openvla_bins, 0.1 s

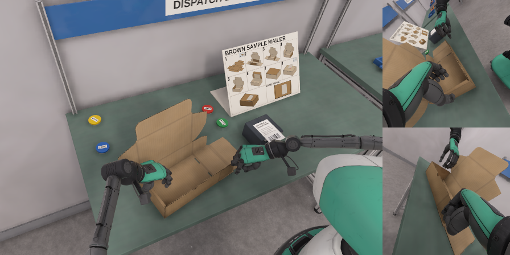R 170 161 1073, -40 62 67, -91 -23 -34, 0, tips 21 44 81, 18 47 124, 6 43 74, -10 40 66, -22 39 60. L -110 199 948, -3 65 76, -78 46 -43, 50, tips 15 -14 125, 21 -79 125, 4 -79 125, -12 -79 121, -27 -82 109. Base. Camera 1834, 7 -67 -74

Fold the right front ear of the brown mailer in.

128 128 128 128 128 128 0 128 128 128 128 128 128 128 128 128 128 128 128 128 128 128 132 128 127 130 120 118 133 128 128 128 128 128 128 128 128 128 128 128 128 128 128 128 128 128 128
